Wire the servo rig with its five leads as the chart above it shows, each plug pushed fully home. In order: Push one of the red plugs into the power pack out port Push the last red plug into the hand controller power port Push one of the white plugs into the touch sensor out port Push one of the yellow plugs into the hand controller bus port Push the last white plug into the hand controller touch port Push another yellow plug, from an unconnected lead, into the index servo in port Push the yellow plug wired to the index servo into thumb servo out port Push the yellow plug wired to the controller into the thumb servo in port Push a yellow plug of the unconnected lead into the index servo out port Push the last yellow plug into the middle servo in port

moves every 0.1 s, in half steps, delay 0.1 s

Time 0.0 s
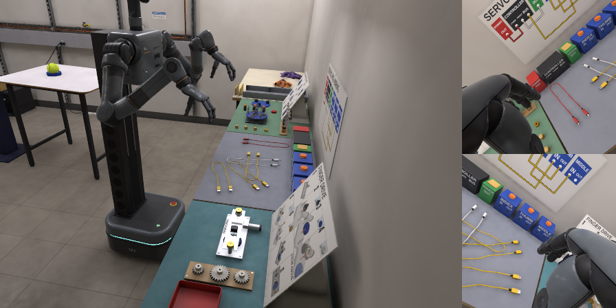C528 R471619559500600500597500476096t517487622i529606624m506607625r482607621e375624565 L490608682500600500403500524096t517513622i529394623m506393625r482393621e442624748

hold
B500500497
B500500489
B500500478
R498500497 B500500467
L499500496 B500500457
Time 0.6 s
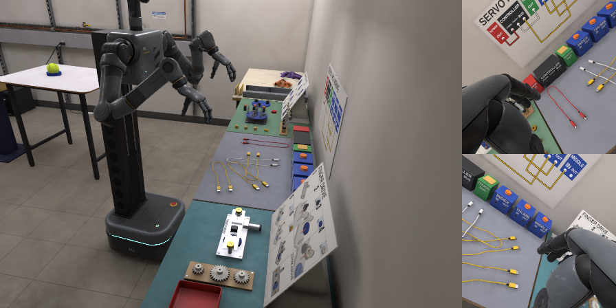C528 R466619556500600500596500472096t517487622i529606623m506607625r482607621e372624564 L491608678500600500404500528096t517513622i529394623m506393625r482393621e444624745

B500500448
B500500440
R497500500 B500500434
B500500429
L499498498 B500500425
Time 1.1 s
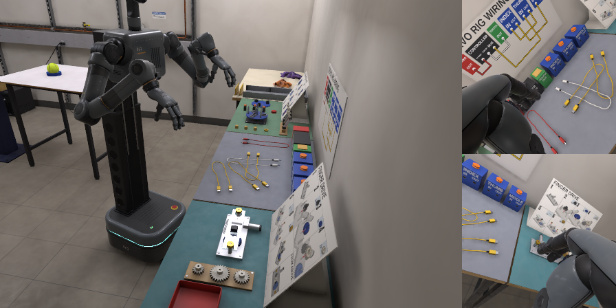C528 R439619537500600500588500452096t517487622i529606623m506607625r482607621e350624566 L489608651500600500412500548096t517513622i529394623m506393625r482393621e458624729

B500500421
B500500420
B500500420
L498500501 B500500422
B500500425
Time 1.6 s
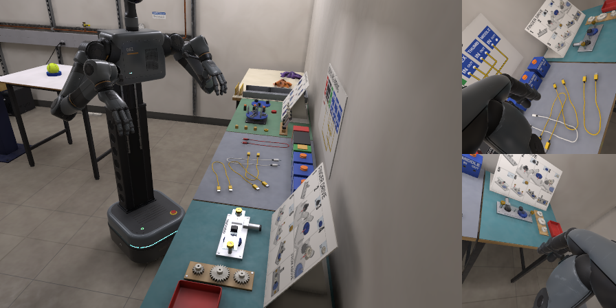C528 R396619522500600500570500428096t517487622i529606623m506607625r482607621e320624576 L478608616500600500430500572096t517513622i529394623m506393625r482393621e471623700

B500500430
B500500435
L501500502 B500500442
B500500452
B500500461
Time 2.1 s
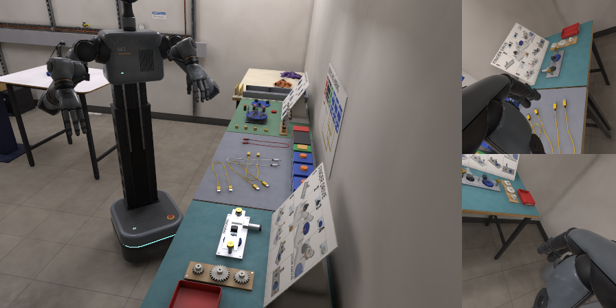C528 R356619520500600500548500412096t517487622i529606623m506607625r482607621e295624594 L459608590500600500452500588096t517513622i529394623m506393625r482393621e474624669

R503500500 B500500471
L502500503 B500500481
R503498500 B500500492
R506498501 L504500502 B504500499
B512500501
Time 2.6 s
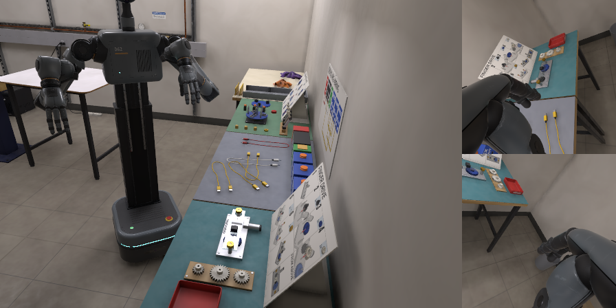C528 R347619521500600500543500410096t517487622i529606623m506607625r482607621e290624598 L454608584500600500457500590096t517513622i529394623m506393625r482393621e474624663

B522500501
R501504492 B532500500
L503504490 B541500500
B549500500
B556500501
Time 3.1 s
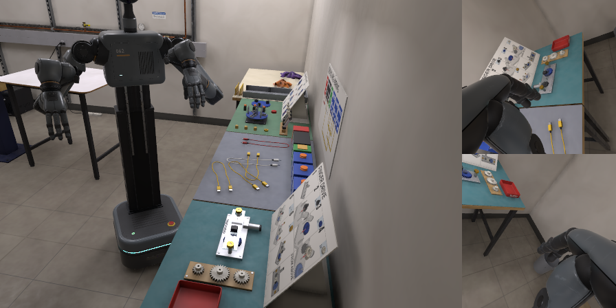C528 R354619507500600500543500410096t517487622i529606623m506607625r482607621e296624586 L461608570500600500457500590096t517513622i529394623m506393625r482393621e480624651

B561500501
B565500500
B567500500
B568500500
B566500500
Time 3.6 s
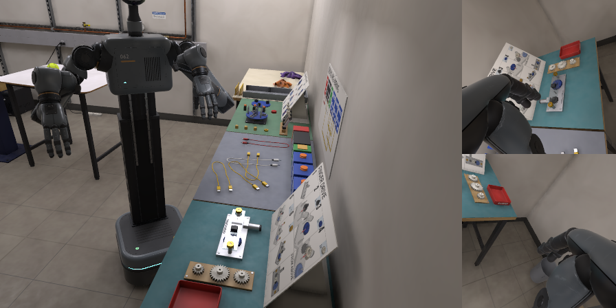C528 R369619475500600500543500410096t517487622i529606623m506607625r482607621e311624556 L477608538500600500457500590096t517513622i529394623m506393625r482393621e494624621

B564500500
B560500500
B554500500
B547500501
B539500501
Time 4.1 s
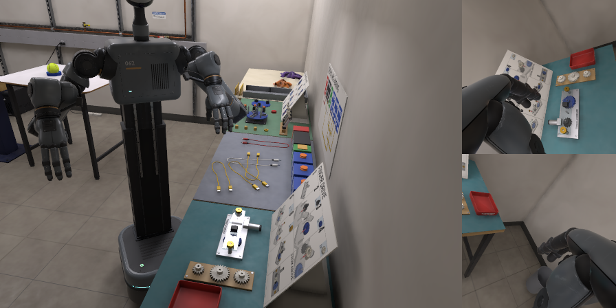C528 R384619445500600500543500410096t517487622i529606623m506607625r482607621e325624525 L491608509500600501457499590096t517513622i529394623m506393625r482393621e509624590

B530500500
B521500500
B511500500
B503500504
B499500516
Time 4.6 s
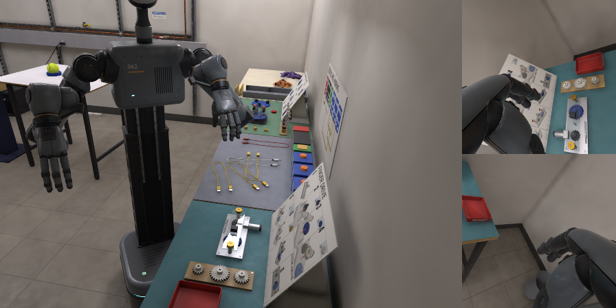C528 R389619434500600500543500410096t517487622i529606623m506607625r482607621e332624512 L496608498500600501457499590096t517513622i529394623m506393625r482393621e515624577

B499500532
R504500502 L502500503 B500500548
R509502498 L507502500 B500500559
Le493506498 B500500567
R503498500 L502500503 B500500571
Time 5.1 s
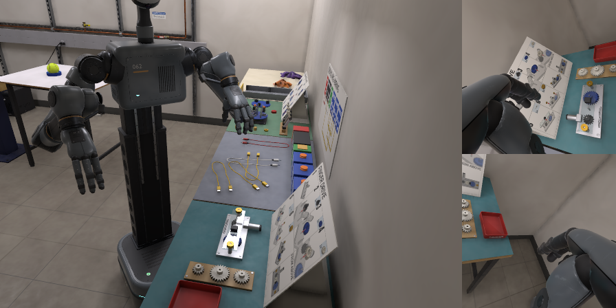C528 R413619433500600500557500418096t517487622i529606623m506607625r482607621e342624502 L509608513500600501443500582096t517513622i529394623m506393625r482393621e515624591

B500500570
B500500567
R498500501 B500500559
B500500549
L499500498 B500500535
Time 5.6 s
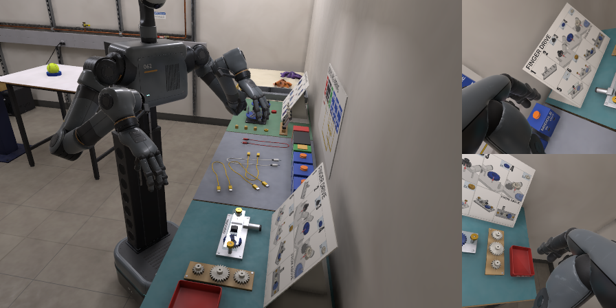C528 R450619439500600500575500434096t517487622i529606623m506607625r482607621e365624488 L523608540500600500425500566096t517513622i529394623m506393625r482393621e510624617

L498500497 B500500520
R494500499
L498498497e507494502
hold
hold
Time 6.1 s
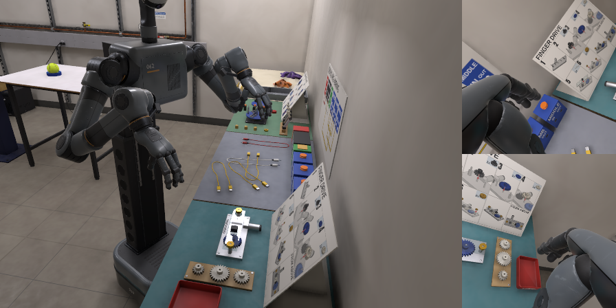C528 R457619441500600500578500438096t517487622i529606623m506607625r482607621e372624485 L525608545500600500422500562096t517513622i529394623m506393625r482393621e508624624

hold
hold
hold
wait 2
R500498500 L500504500
Re504506495 L500510500e500510500
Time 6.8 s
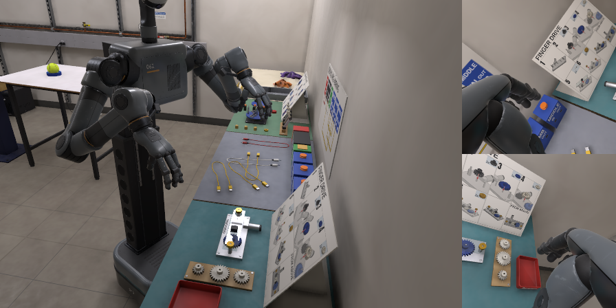C528 R457619441500600500578500438096t517487622i529606623m506607625r482607621e372624485 L525608545500600500422500562096t517513622i529394623m506393625r482393621e508624624

Re507512490 L501516502e502518499
Re509516488 L500520500e502522499
Re512518486 L500524500e502524499
Re512520483 L500528500e500530500
Re514522482 L500532500e499534498
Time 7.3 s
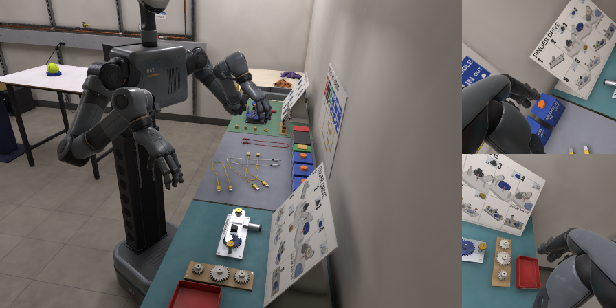C528 R457619441500600500578500438096t517487622i529606623m506607625r482607621e374629482 L525614545500600500422500562096t517513622i529394623m506393625r482393621e508630624

Re516522481 L500536500e499536498
R500498500e517524480 L500540500e500540500
Re519524478 L500540500e500540500
Re519522478 L500542500e501540502
Re519522478 L500542500e500542503
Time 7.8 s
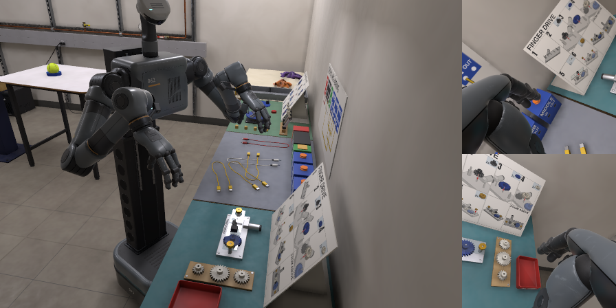C528 R457619441500600500578500438096t517487622i529606623m506607625r482607621e378634478 L525623545500600500422500562096t517513622i529394623m506393625r482393621e508639624

Re520522480 L498542501e498542501
Re520520480 L498542501e498542501
Re518520481 L500542500e500540500
R500500500e518518481 L500540500e502540499
Re518518481 L500536500e502540496
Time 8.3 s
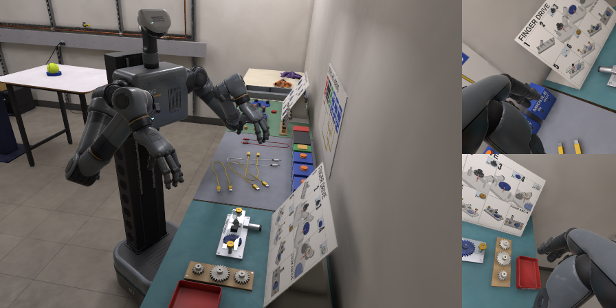C528 R457619441500600500578500438096t517487622i529606623m506607625r482607621e383640472 L525635545500600500422500562096t517513622i529394623m506393625r482393621e508650625

Re517516482 L500532500e504536495
Re515514486 L500528500e502530496
Re512510489 L500522500e502524499
Re507508492 L500518500e500520500
R498502501 L501514502e498514501
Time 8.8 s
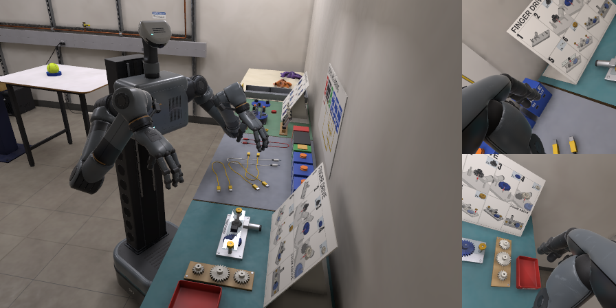C528 R457619441500600500578500438096t517487622i529606623m506607625r482607621e387644468 L525643545500600500422500562096t517513622i529394623m506393625r482393621e508659624

L500510500e498510501
hold
hold
hold
Lm500501500
Lm500515500r501508501
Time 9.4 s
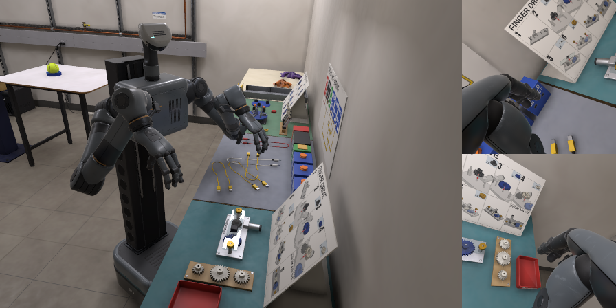C528 R457619441500600500578500438096t517487622i529606623m506607625r482607621e388645467 L525645545500600500422500562096t517513622i529394623m506393625r482393621e508661624

Lm500547486r503537497
Li500501500m500555466r505562472
Lm500543454r504555453
Lm500519464r502528452
Lr500506472
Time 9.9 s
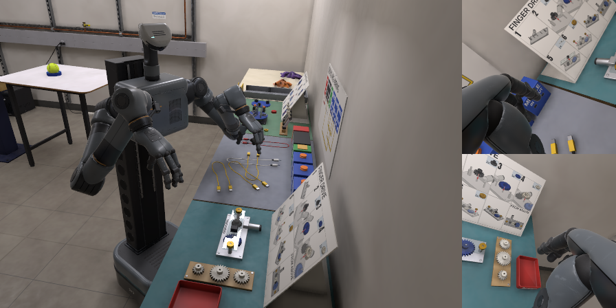C528 R457619441500600500578500438096t517487622i529606623m506607625r482607621e388645467 L525645545500600500422500562072t517513622i529395624m506453586r487458586e508661624

Lr500500490
Lr500500496
hold
L503498498499500498500
L509496496498502494500
L516492491496504488500
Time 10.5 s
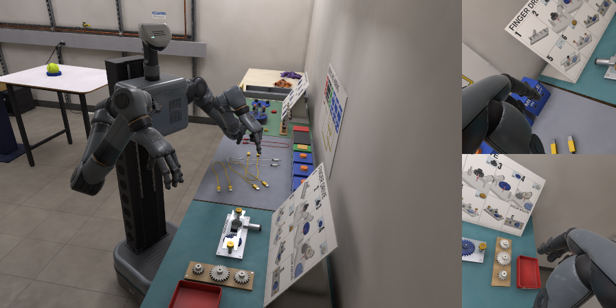C528 R457619441500600500578500438096t517487622i529606623m506607625r482607621e388645467 L526645545500600500422500562071t517513622i529395624m506457575r487460567e508661624

L521488484494504482500
L526482481493506478500e519480518
L532478479492508473500e522474523
L536472475491510469500e522472526
L538468474491514462500e519470528
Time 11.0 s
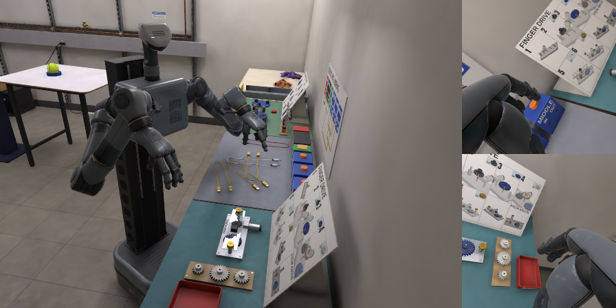C528 R457619441500600500578500438096t517487622i529606623m506607625r482607621e388645467 L533641540518598495427517566071t517513622i529395623m506457575r487460567e512657628

L538460471492516456500e521464532
R500500500 L537456469494520452500e523458533
L534452469495524446500e521454537
L529448468498528441500e520450540
L520446467503530438500e520442540
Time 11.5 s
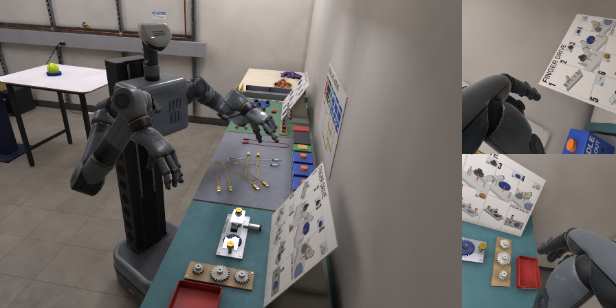C528 R457619441500600500578500438096t517487622i529606623m506607625r482607621e388645467 L544629532555582483452547574071t517513622i529395623m506457575r487460567e518646636

L510450467508534434500e516438541
L501458469513538430500e511436544
L491470472520542430500e508432544
L482484476527546429500e504426545
L475502484534548429500e497424545
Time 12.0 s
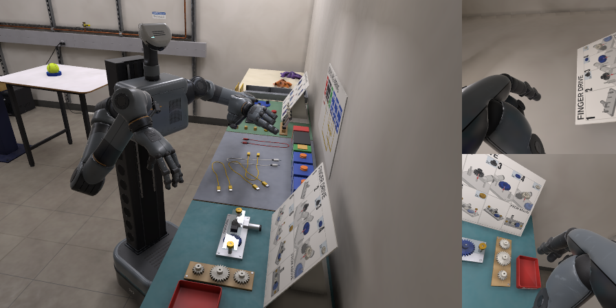C528 R457619441500600500578500438096t517487622i529606623m506607625r482607621e388645467 L547615522585539465512550586071t517513622i529395623m506457575r487460567e523629646

L472524493540548430500e491420544
L472546506547548432500e485418544
L480568523555548436500e480420540
L490586543564548442500
L502602569569544448500
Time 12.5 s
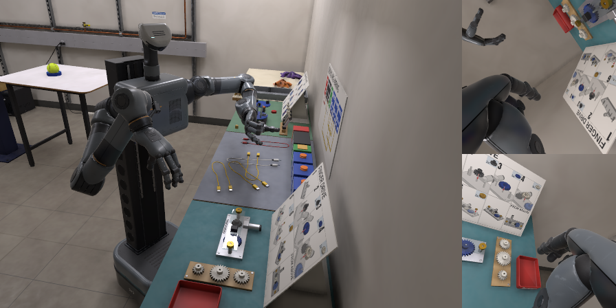C528 R457619441500600500578500438096t517487622i529606623m506607625r482607621e388645467 L540623521576504435565488575071t517513622i529395623m506457575r487460567e520607658

L511608594572542453500
L523608620577536459500
L535600646580532467500
L542588669582526476500
L543574686582520483500
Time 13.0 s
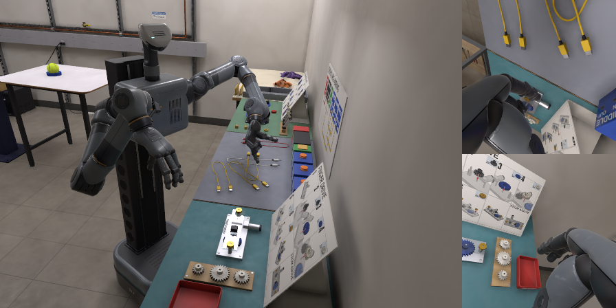C528 R457619441500600500578500438096t517487622i529606623m506607625r482607621e388645467 L543652548554528421564425517071t517513622i529395623m506457575r487460567e509587666

L540552695582514488500e449452519
L533532703578508494500e446456515
L526512703574504499500e447460513
L514498700571498504500e450466510
L502482689565494506500e452474509
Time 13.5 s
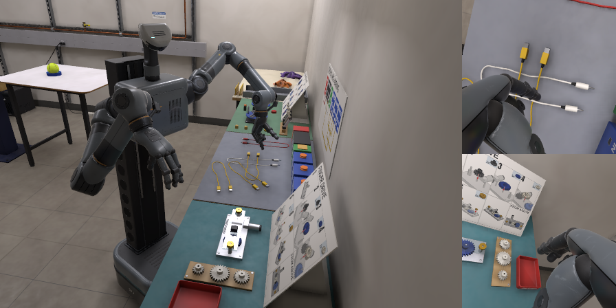C528 R457619441500600500578500438096t517487622i529606623m506607625r482607621e388645467 L552666608549575455555434450071t517513622i529395623m506457575r487460567e491571671

L490474676560492510500e456476505
L479470658552490513500e461480502
L473468641546488515500e466482501
L468470620539488515500e473488501
L468472600534490515500e477490500
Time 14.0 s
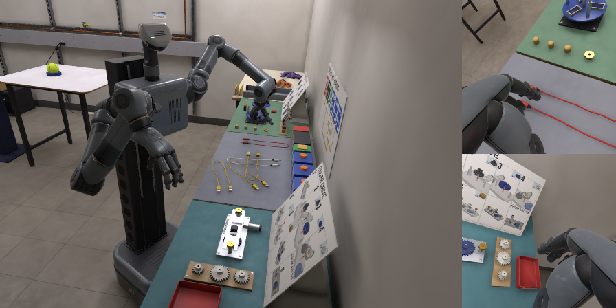C528 R457619441500600500578500438096t517487622i529606623m506607625r482607621e388645467 L548659650543590496564467431071t517513622i529395623m506457575r487460567e481566672

L470476580527490512500e482492499
L476480558520492510500e487494500
L483486538513494508500e493496500
L492494519e497498500
L496498505
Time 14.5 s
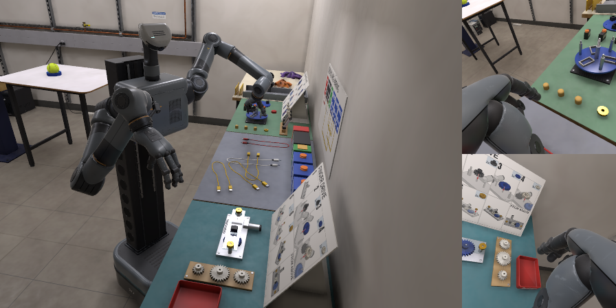C528 R457619441500600500578500438096t517487622i529606623m506607625r482607621e388645467 L540653671532593520572490431071t517513622i529395623m506457575r487460567e475563672

hold
L500500500
hold
R493500498e489498498 L500506500501498502500t500496501i499509501
R474500492e464494499 L496522498501494502500t500491502i499514502
R454500485e441490502 L495534496500484500500t500489501i499516497
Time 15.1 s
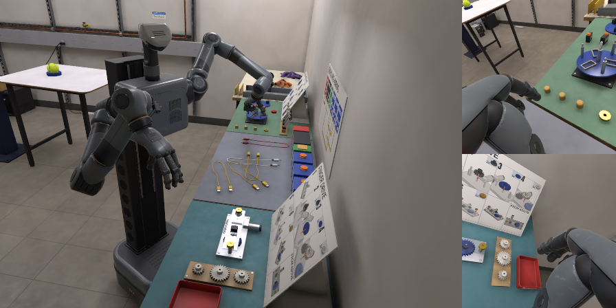C528 R456619441500600500578500438096t517487622i529606623m506607625r482607621e387644467 L540653671531593521573491432069t517512622i529397624m506457575r487460567e476564672

R436500481e426488508 L494534495499468498500t500488500i499513492
R423500478e415486514 L494528495500456500500t500489496i499512486
R418500477e407482520 L496524495500450500500t500488489i499511488
R412500476e405476527 L499524496500446500500t500488485i499510492
R411498475e410476533 L498522497500446500500t500490488i499510497
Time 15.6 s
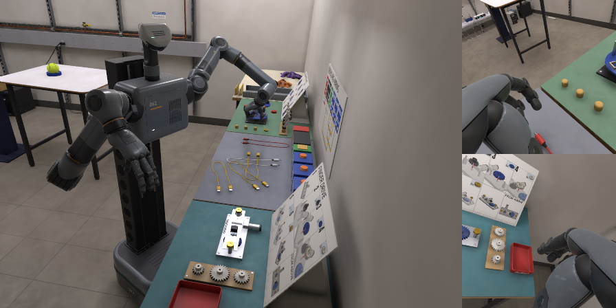C528 R439619436500600500578500438096t517487622i529606623m506607625r482607621e366641470 L539662670524593529590490458037t517493620i527422612m506457575r487460567e485569673

R409498473e416474538 L498520497500446500500t500490493i499510499
R409498473e425474540 L499518498500446500500t500490498i500505500
R413500475e430472540 L500518497500446500500t500489499i500505500
R420500478e449484536 L500520497500448500500t500499499i500502499
R429500479e472498526 L502520499500448500500t500504500i500501500
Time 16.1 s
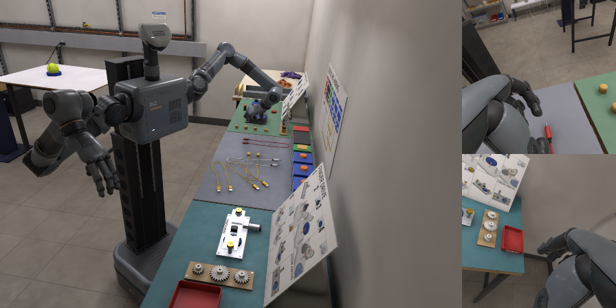C528 R412619428500600500578500438096t517487622i529606623m506607625r482607621e342634482 L538668670503592538599491513013t517475608i526434609m506457575r487460567e495576672

R442500483e477498522 L500520500499446498500t500501500i500501500
R459500489e476488518 L500518500499446498500t500498501
R479500496e484488509 L500516500500446500500t500496500
L498518501500448500500t500495500
L500518500499448498500t501496499i500504499m500500499
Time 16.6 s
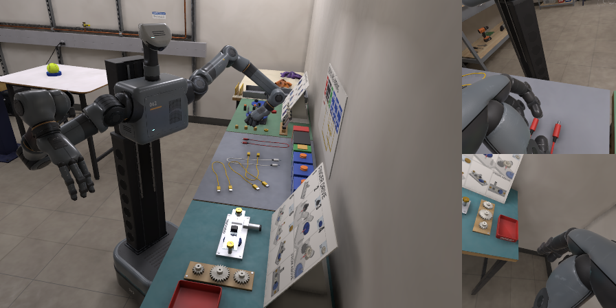C528 R401619425500600500578500438096t517487622i529606623m506607625r482607621e337633486 L537672669486592536582491556013t517476608i526436609m506457575r487460567e497579672

L501518502499446498500t500501500i500500501m500499500
L501518502500446500500t500500499i500501500
L498518501500448500500t499500500i500498500
L498520501499446498500t500498500i500499500
L498520501499446498500m500501500
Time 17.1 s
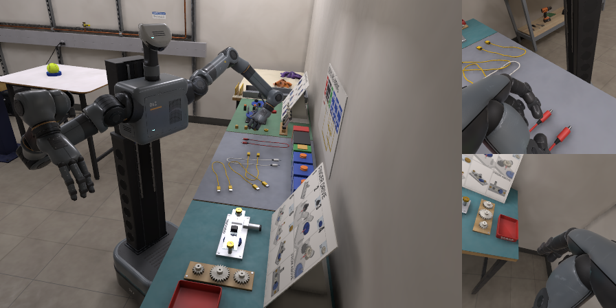C528 R401619425500600500578500438096t517487622i529606623m506607625r482607621e337633486 L537677669470592524544491589010t517473607i525437609m506456575r487460567e498580672

L497522502500446500500
L497522502500448500500
L497524502499452498500
L497526500500460497500
L497530500502474499500
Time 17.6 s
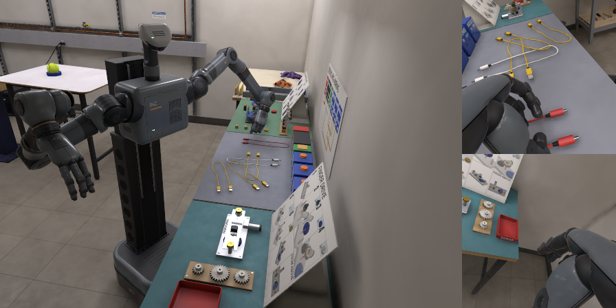C528 R401619425500600500578500438096t517487622i529606623m506607625r482607621e337633486 L536683669462592507496491600009t517472607i526436609m506457575r487460567e496579673

L497528500500486500500
L499518498
L500504500
hold
hold
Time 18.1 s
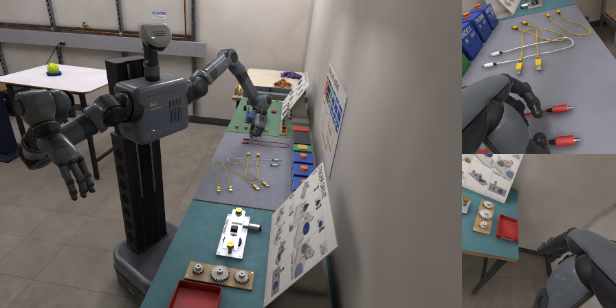C528 R401619425500600500578500438096t517487622i529606623m506607625r482607621e337633486 L536689669462592502483491598009t517472607i526436609m506457575r487460567e497581673

L500500500
hold
L494506502500498500500
L486512505
L480516507500496500500
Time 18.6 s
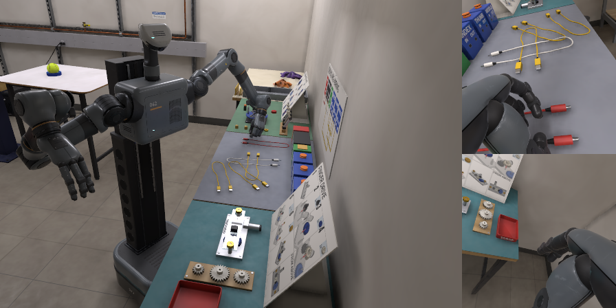C528 R401619425500600500578500438096t517487622i529606623m506607625r482607621e337633486 L535690669462593502482491598009t517472607i526436609m506457575r487460567e497580673

L480520507500496500500
L485524506500496500500
L488524507
L492522506500498500500
L495518504
